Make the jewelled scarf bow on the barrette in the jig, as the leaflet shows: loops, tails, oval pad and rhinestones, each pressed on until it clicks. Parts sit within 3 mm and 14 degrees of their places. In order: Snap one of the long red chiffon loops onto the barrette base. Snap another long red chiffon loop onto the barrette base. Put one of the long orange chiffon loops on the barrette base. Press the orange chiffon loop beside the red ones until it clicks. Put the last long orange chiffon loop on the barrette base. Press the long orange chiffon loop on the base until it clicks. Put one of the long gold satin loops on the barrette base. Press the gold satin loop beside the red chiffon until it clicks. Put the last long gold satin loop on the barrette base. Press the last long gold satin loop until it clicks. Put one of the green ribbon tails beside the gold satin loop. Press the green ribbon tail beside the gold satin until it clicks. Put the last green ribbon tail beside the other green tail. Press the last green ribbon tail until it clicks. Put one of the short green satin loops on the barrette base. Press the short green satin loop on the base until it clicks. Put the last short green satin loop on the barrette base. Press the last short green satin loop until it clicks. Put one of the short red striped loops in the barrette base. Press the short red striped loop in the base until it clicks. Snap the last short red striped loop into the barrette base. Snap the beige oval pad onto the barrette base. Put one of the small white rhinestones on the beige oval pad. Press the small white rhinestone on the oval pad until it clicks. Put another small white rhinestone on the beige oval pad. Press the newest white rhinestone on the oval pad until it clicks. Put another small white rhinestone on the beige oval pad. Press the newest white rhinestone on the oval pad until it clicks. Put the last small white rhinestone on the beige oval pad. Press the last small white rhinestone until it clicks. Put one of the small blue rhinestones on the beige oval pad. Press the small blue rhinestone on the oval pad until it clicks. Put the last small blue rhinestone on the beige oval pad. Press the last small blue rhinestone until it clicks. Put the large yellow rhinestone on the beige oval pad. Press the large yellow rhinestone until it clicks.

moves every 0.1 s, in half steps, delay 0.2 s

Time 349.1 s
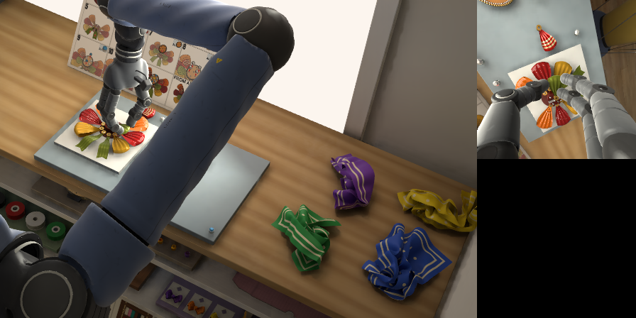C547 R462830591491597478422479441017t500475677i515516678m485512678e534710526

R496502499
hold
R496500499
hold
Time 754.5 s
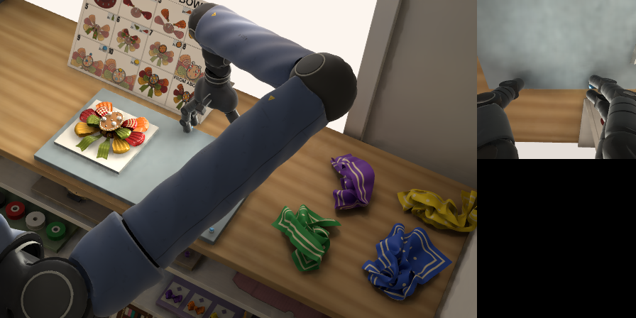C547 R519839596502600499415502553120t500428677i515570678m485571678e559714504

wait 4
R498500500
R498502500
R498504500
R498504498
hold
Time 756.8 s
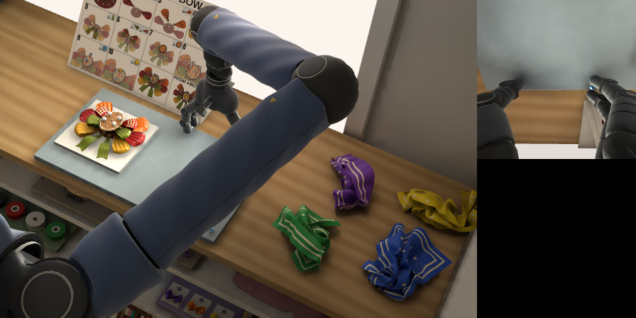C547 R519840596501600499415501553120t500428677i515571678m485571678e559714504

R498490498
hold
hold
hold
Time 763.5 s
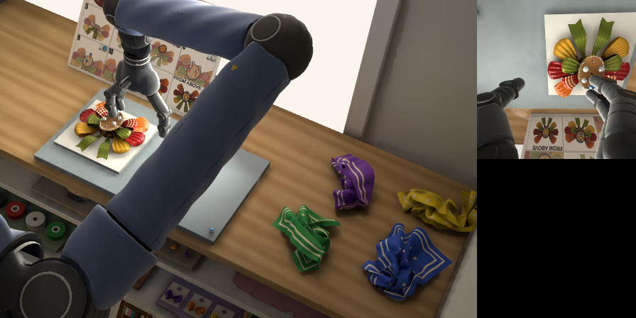C547 R473829595502600499415502553119t500428677i515570678m485570678e540707519

hold
hold
Rm500500499
Ri500497501m500506499
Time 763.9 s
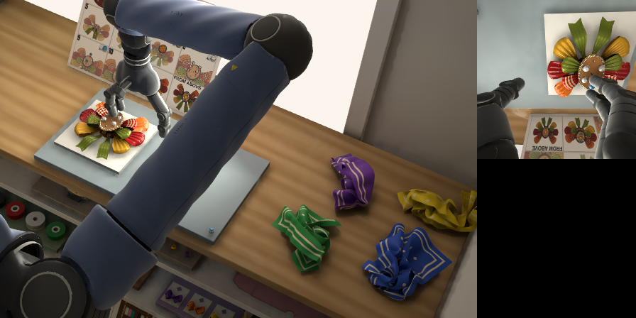C547 R473829595502600499415502553119t500428677i515570677m485570679e540707519

Ri500495502
Ri500494503m500507500
Ri500499501m500503500
Ri500501499m500501500
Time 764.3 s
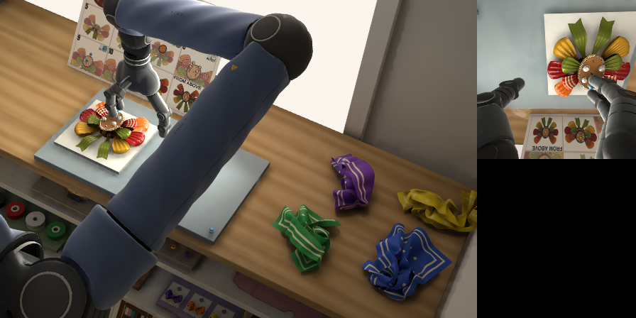C547 R473829595502600499415502553120t500428677i515567679m485575678e540707519

Ri500503497m500499500
Ri500504497
Ri500502499
Ri500500501
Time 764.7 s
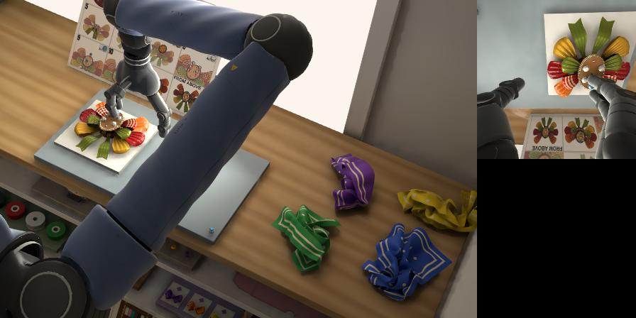C547 R473829595502600499415502553122t500428677i515569677m485577678e540707519

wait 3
R496494499
R498490498
R498490498
R498492502e498494498
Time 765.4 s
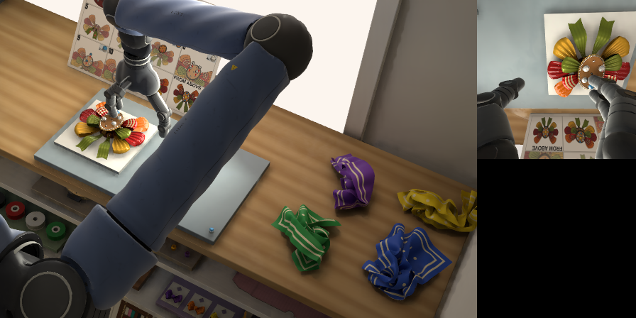C547 R472828595502600499415502553122t500428677i515569678m485577678e540706519

R501490506
R503488512
R503492514
R503496514
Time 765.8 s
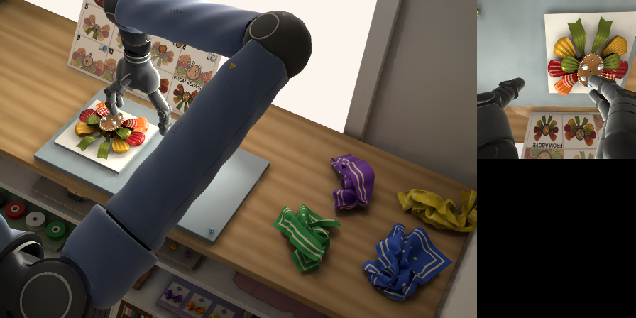C547 R473827596502600499415502553122t500428677i515569678m485577678e539705519

R502498510
R499498504
hold
hold
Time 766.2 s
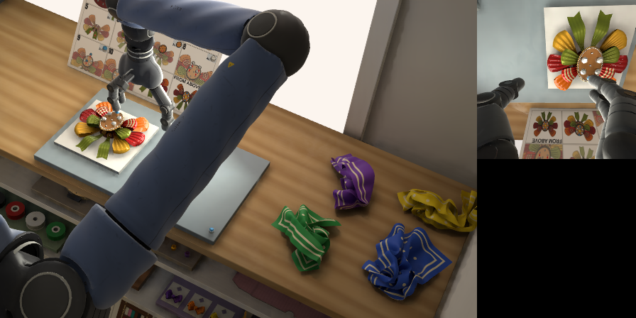C547 R474826598502600499415502553122t500428677i515569678m485577678e538705519

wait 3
R498500498
R500504498
R500504498
R498504500
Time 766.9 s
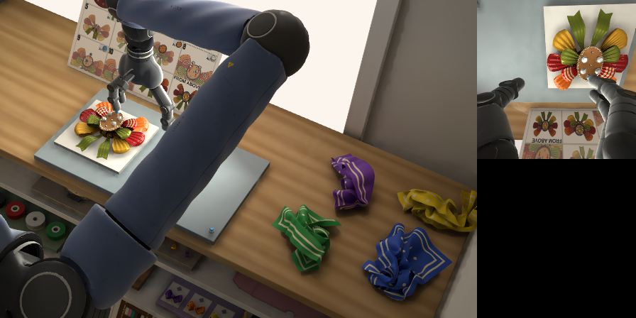C547 R474827598502600499415502553122t500428677i515569678m485577678e538705520

R498504500
R498504498i500499500
R498504498i500498500
R498506498i500497501
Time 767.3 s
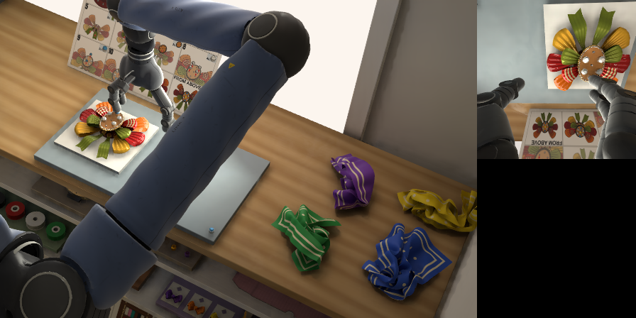C547 R474828598501600499415502553122t500428677i515570678m485577678e539706520

R498506498i500496501
R498506498i500495502
Ri500493502
R498506498i500492502
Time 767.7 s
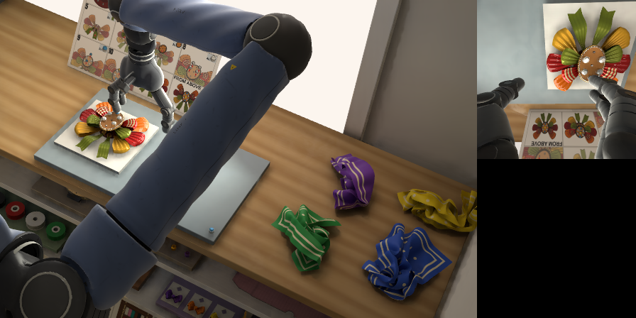C547 R474828599501600500415501553122t500428677i515570678m485577678e540707519

Ri500492502
Ri500491502
hold
Ri500491501
hold
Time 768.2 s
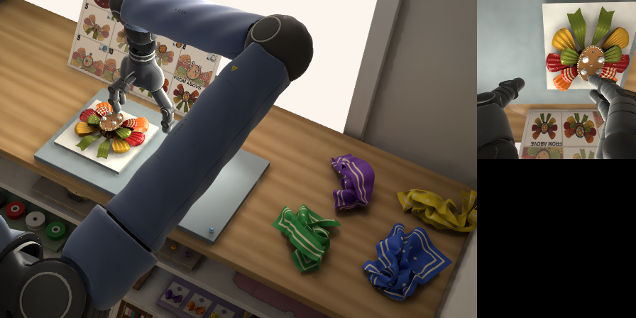C547 R474828599500600500415500553122t500428677i515569678m485577678e540707519

R498502498i500491500
R498496498
R500490498i500492500
R500484498i500494500
Ri500497501
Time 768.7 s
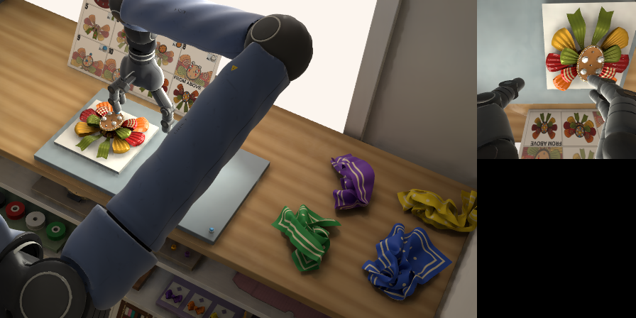C547 R474828599500600499415501553121t500428677i515567678m485577678e539706519

Ri500505500
R496498499i500506500
hold
R500496498i500505500m500494500
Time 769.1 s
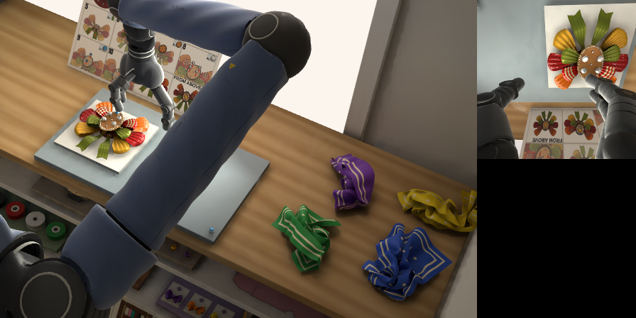C547 R474826599502600499415502553120t500428677i515564678m485577678e538705519

R504486491
R510478481
R516474470e518484471
R520478463
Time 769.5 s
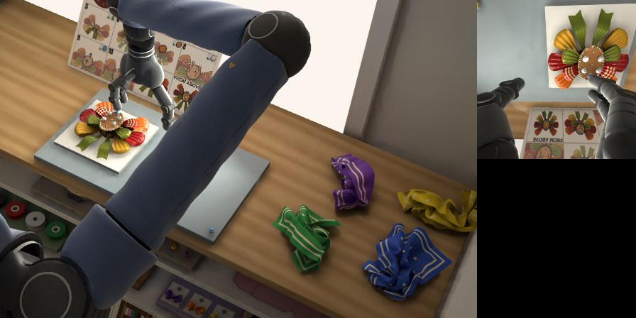C547 R475825598502600499415502553120t500428677i515570678m485572678e540704517

R529480457
R536480451500498500500
R541484446e543490445
R544486441500498500500
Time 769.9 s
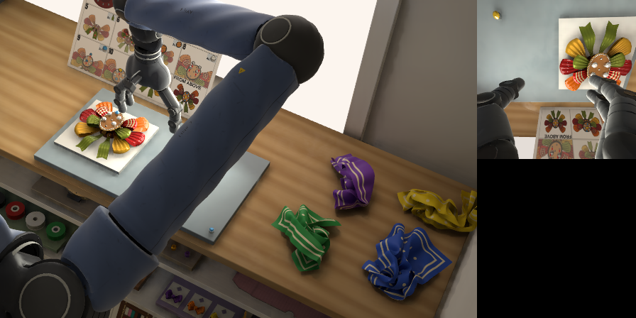C547 R481820589502600500415502553120t500428677i515570678m485571678e547701508

R545486437498496498500
R545486435
R543490437498498500500e543500435
R545492435500498500500
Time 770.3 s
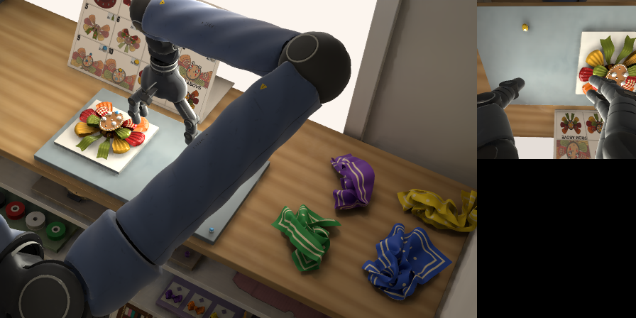C547 R491818576502600500414502550120t500428677i515570678m485571678e557699494

R547496434500496498500
R547498436498496498500
R547500436498496500500e539508434
R548502438
